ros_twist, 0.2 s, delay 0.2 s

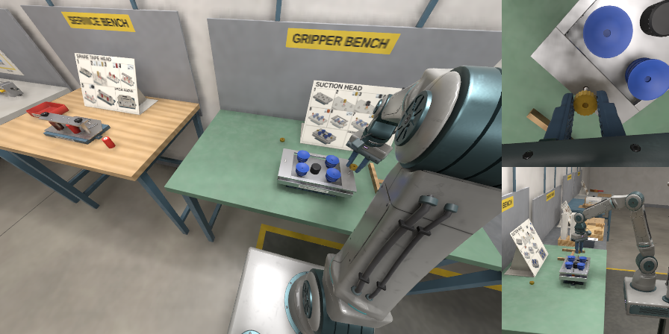R 484 -95 131, 0 0 -100, 64 77 0, 25. Base. Head 14 49. Camera -1 170 589, 64 16 -75, 25 -97 0

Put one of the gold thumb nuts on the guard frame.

twist: {linear: {x: 0.001, y: 0.001, z: -0.005}, angular: {x: 0.00, y: 0.00, z: 0.00}}
gripper: {position: 0.015}
cmd_vel: {linear: {x: 0.000, y: 0.000}, angular: {z: 0.00}}
head: {pan: 0.00, tilt: 0.00}
